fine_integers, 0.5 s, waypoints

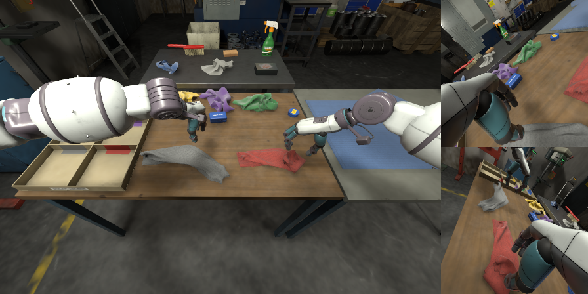R 615 -307 905, 0 0 -100, 50 87 0, 53, tips 21 21 153, 30 95 155, 6 95 154. L 672 91 934, -1 0 -100, -96 29 1, 44, tips 22 -25 154, 30 -90 155, 6 -90 155. Base. Head 0 50. Camera 206 0 1407, 64 0 -77, 0 -100 0
61457,-30736,90492,8141,30317,-38,5336,2120,2126,15348,2989,9489,15466,576,9514,15438,67154,9110,93436,18728,-25171,-83,4426,2162,-2545,15352,3001,-9006,15479,588,-9015,15455,0,0,0,9,8794

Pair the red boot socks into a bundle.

61225,-31383,89598,8773,29987,590,4986,2115,2595,15347,2990,9433,15464,575,9565,15438,67164,9106,93441,18728,-25174,-87,4396,2175,-2534,15354,2998,-9018,15478,593,-8993,15449,-1,-8,-2,-12,8781
